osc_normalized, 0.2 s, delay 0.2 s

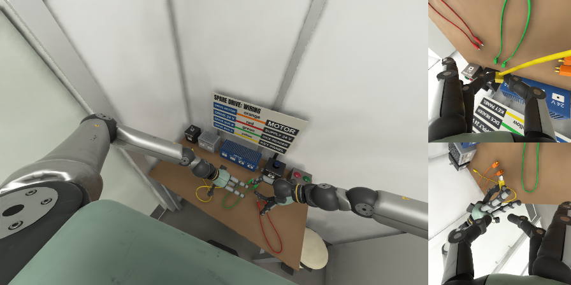R 415 -53 238, 12 77 -63, -48 -51 -72, 28, tips 0 -24 145, 23 100 131, 0 22 146, -23 100 131. L 454 49 131, 29 -57 -77, 44 80 -42, 9, tips 0 14 144, 23 -84 143, 0 -12 146, -23 -78 145. Base. Camera 127 26 813, 61 23 -76, 35 -94 0

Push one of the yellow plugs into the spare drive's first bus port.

[0.001, -0.003, 0.000, 0.000, 0.000, 0.000, 0.56, 0.000, 0.000, 0.000, 0.000, 0.000, 0.000, 0.000, 0.000, 0.000, 0.000, 0.000, 0.000, 0.232, -0.027, -0.169, 0.195, -0.104, 0.167, 1.00, 0.000, 0.000, 0.000, 0.000, 0.000, 0.000, 0.000, 0.000, 0.000, 0.000, 0.000, 0.000, 0.000, 0.000, 0.000]
